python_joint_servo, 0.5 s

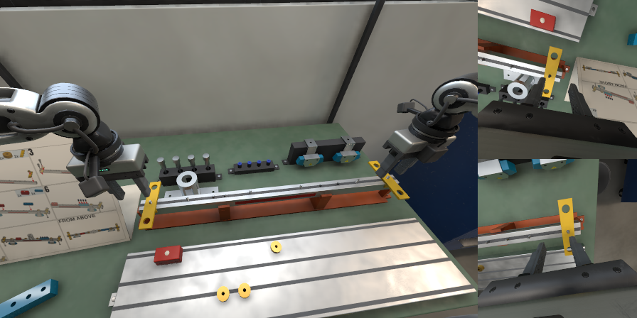R joints 110 83 -117 104 -90 82 16, 379 -436 144, 1 0 -100, 8 -100 0, 46. L joints 103 52 -110 119 -88 78 67, 382 197 156, 1 0 -100, -2 100 0, 46. Torso joints 450. Base. Head -7 46. Camera 120 -10 505, 69 -8 -72, -12 -99 0
right.servo_j([1.913, 1.455, -2.044, 1.819, -1.569, 1.423, 0.273])
right.gripper.move(0.046)
left.servo_j([1.801, 0.912, -1.911, 2.082, -1.533, 1.359, 1.166])
left.gripper.move(0.046)
torso.move(0.450)
base.move(0.000, 0.000, 0.000)
head.move(-0.122, 0.800)

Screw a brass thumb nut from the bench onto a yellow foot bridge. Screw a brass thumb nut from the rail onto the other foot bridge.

right.servo_j([1.904, 1.343, -2.010, 2.229, -1.583, 1.437, 0.421])
left.servo_j([1.895, 1.377, -1.885, 2.173, -1.522, 1.536, 0.880])
torso.move(0.449)
